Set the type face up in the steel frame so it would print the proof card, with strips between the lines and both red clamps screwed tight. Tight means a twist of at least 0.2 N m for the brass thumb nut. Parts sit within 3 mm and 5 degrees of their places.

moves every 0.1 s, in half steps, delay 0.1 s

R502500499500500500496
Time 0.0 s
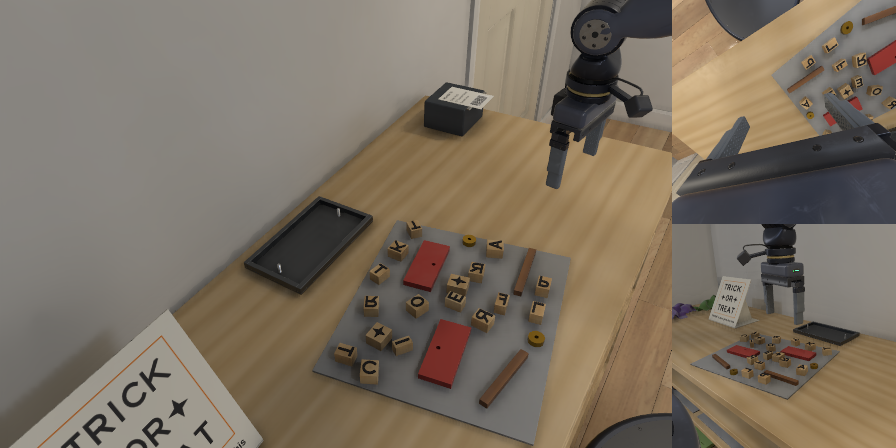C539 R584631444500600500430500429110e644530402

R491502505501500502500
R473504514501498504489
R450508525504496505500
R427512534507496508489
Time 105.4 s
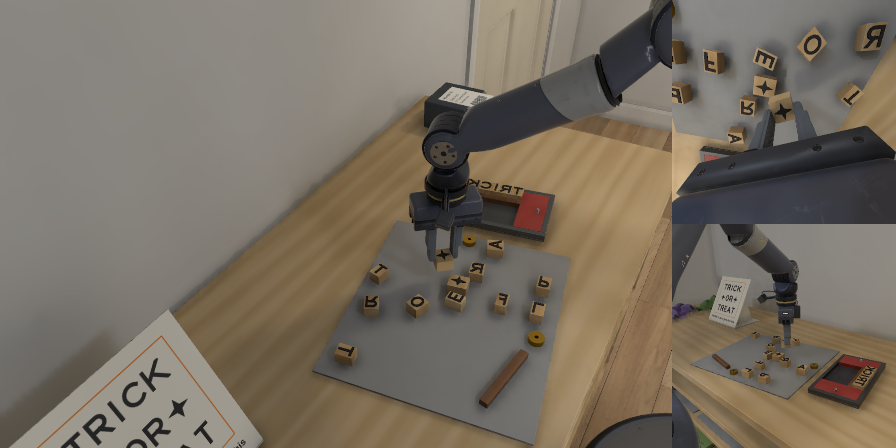C539 R534668438500600499401500483029e598559414

R572498580500446500500
R573498582500448500500
R575496581502448499500
R575498581502446499500
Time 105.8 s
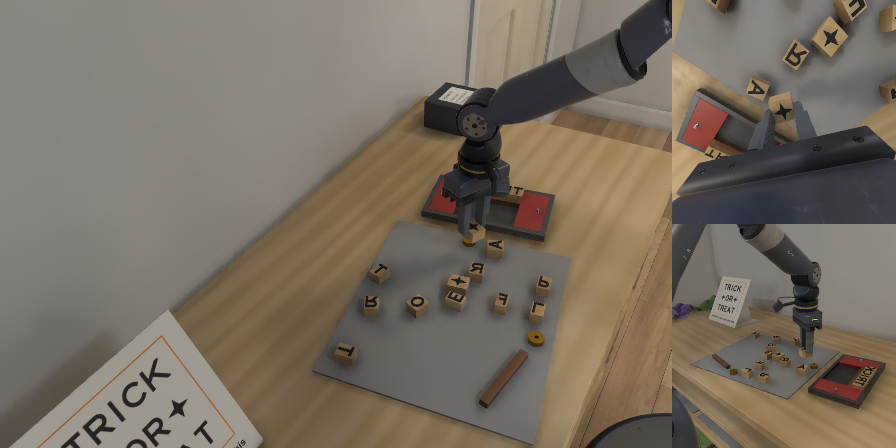C539 R552668459500600500419499441029e608554425

R574498579500448500500
R568498575500450500500
R562502569502454499500
R546510549501466497500
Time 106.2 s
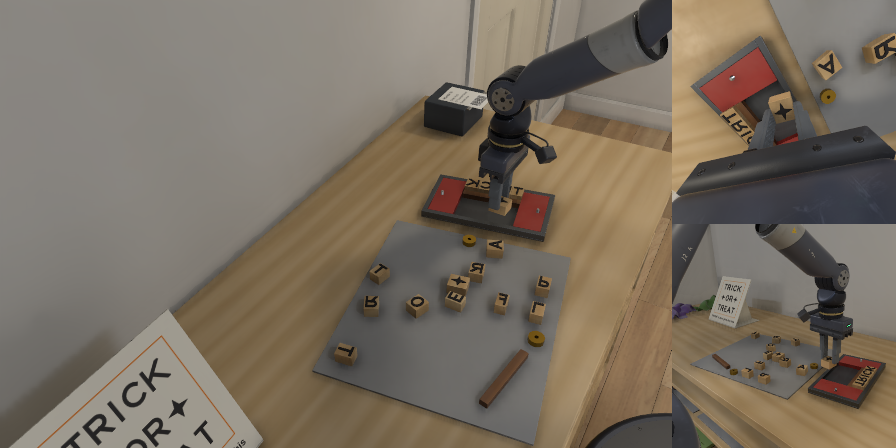C539 R568668476499600500448499415029e616554433

R528516530500480500500
R511512513500492500500
R505506502
hold
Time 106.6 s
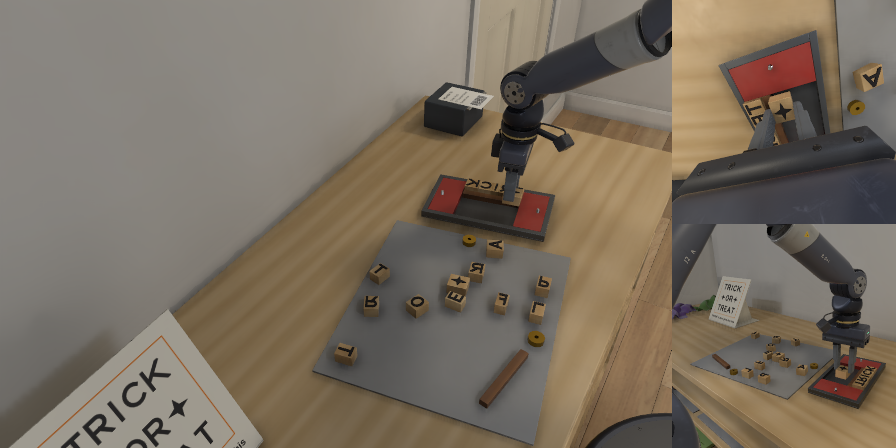C539 R573671482500600499459499409029e617556436

hold
hold
hold
R496502501501500502500
R494504502501500504500
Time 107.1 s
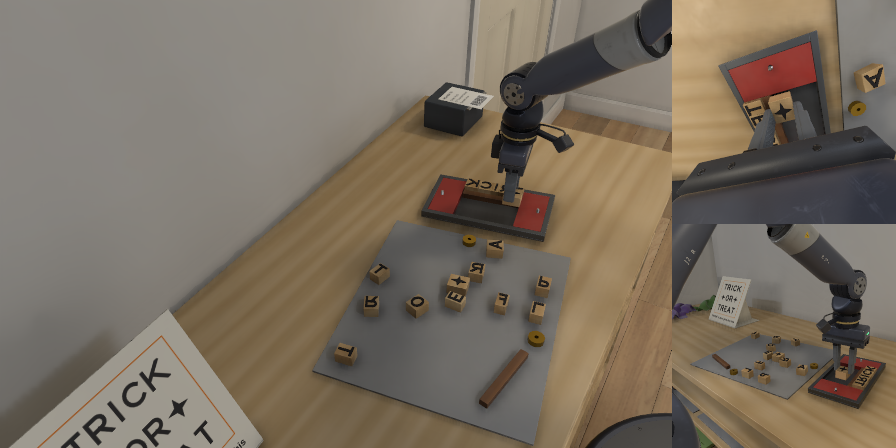C539 R573671482500600500459500409029e617556436

R496508501
R500512500
R500522500
R502528499
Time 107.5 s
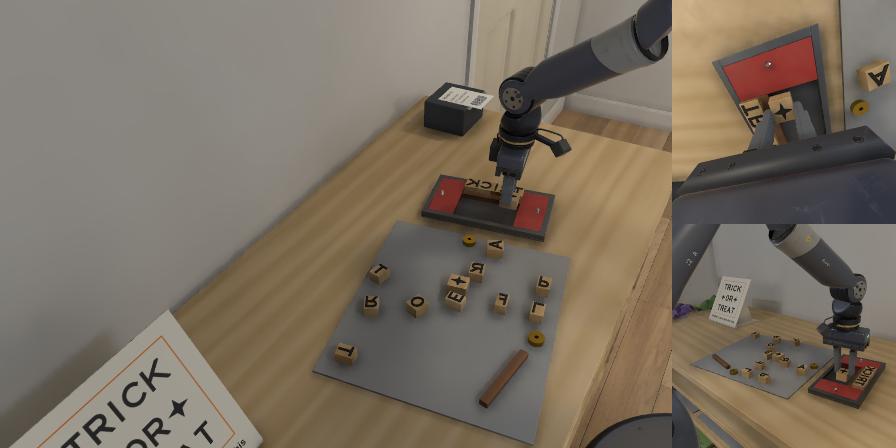C539 R572674482499600500459500409029e616557437

R504522500
R509508501
R510502503
R510500503
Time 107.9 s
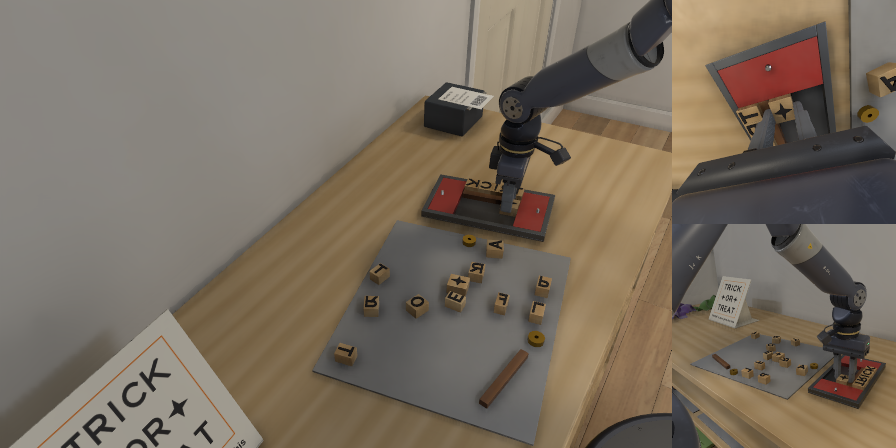C539 R573678482499600500459500409029e615559439

R506500500
R504500499
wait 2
R504500499500500500515
R504500499500500500506
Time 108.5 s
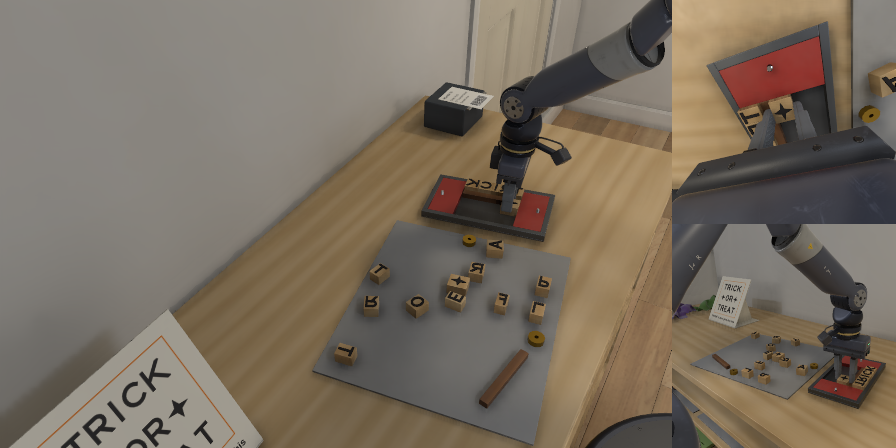C539 R573678483498600500459500409029e615559439

hold
R503498501
R502488499
R499468498
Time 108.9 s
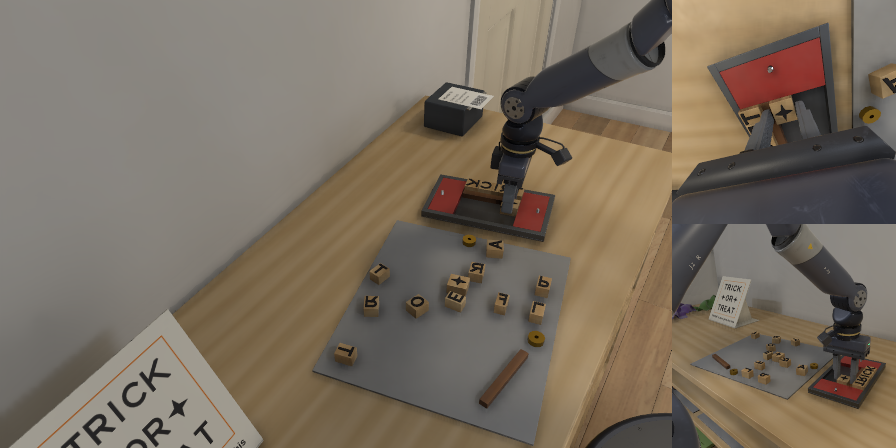C539 R573678483498600500459499409035e615559439

R487458481500504500500
R464462454500510500500
R447476432499516498504
R436488421499518498500
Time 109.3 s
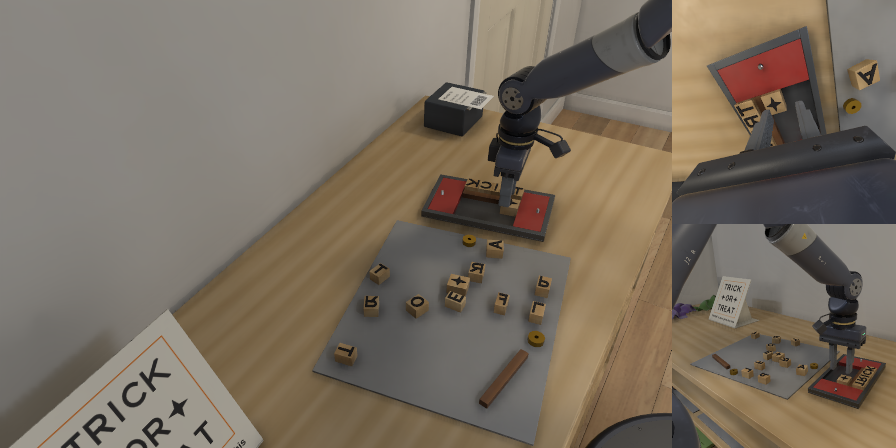C539 R569671478498600500456500410035e615555434

R433496418500518500500
R433498416500518500500
R433498416500520500500
R435498417498520501500
